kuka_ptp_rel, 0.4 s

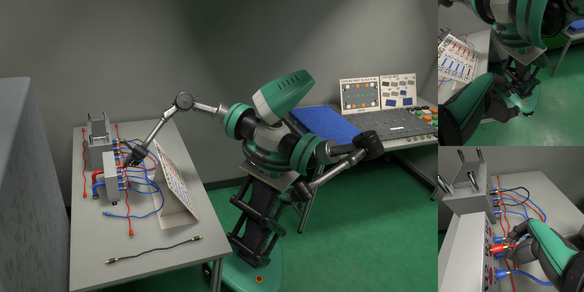R joints -54 133 15 77 -92 71 4, 486 -593 978, 42 -40 -81, -83 -53 -17, 11, tips 15 32 125, 24 59 125, 7 58 126, -10 40 66, -22 39 59. L joints -2 132 0 117 -20 88 94, 254 291 1143, -35 20 -92, 32 94 9, 29, tips 15 -25 124, 24 -69 125, 7 -68 125, -10 -40 66, -21 -39 60. Torso joints 321. Base. Camera 1270 644 2093, -65 -51 -56, -65 76 8

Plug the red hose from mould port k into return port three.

R: GRIP(4.9)
R: SET_thumb({thumb_x -0.2, thumb_y -3.1, thumb_z 0.3})
R: SET_index({index_x 0.2, index_y -7.0, index_z 0.2})
R: SET_middle({middle_x 0.2, middle_y -7.5, middle_z -0.1})
L: GRIP(29.2)
